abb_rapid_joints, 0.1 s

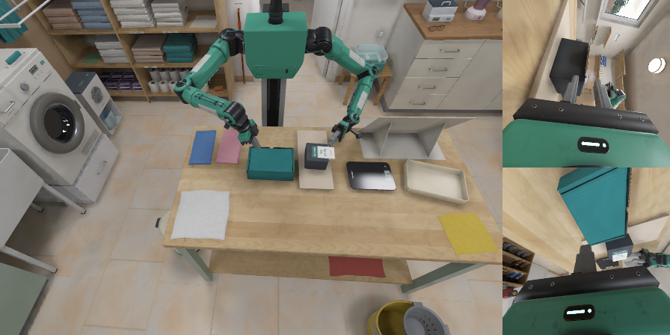R joints 80 29 -71 84 92 -79 153, 685 -65 1104, 9 44 -89, -98 20 0, 0. L joints -17 54 -8 114 -13 16 150, 528 312 971, 79 -61 0, 0 0 100, 30. Torso joints 707. Base. Camera 1433 0 1988, -58 -8 -81, -7 100 -5
T_ROB_R: MoveAbsJ [80.3,29.4,-71.2,83.8,91.6,-78.6,153.3], vmax, fine, tool0;
T_ROB_R: g_MoveTo 0.0;
T_ROB_L: MoveAbsJ [-16.8,54.1,-7.9,113.8,-13.4,15.8,149.7], vmax, fine, tool0;
T_ROB_L: g_MoveTo 29.9;
Set_torso [706.6];
Set_base [0.0,0.0,0.0];

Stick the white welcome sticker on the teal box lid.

T_ROB_R: MoveAbsJ [80.4,29.4,-71.2,83.9,91.6,-78.6,153.4], vmax, fine, tool0;
T_ROB_L: MoveAbsJ [-12.4,55.2,-11.4,111.8,-11.7,15.2,149.3], vmax, fine, tool0;
T_ROB_L: g_MoveTo 23.9;
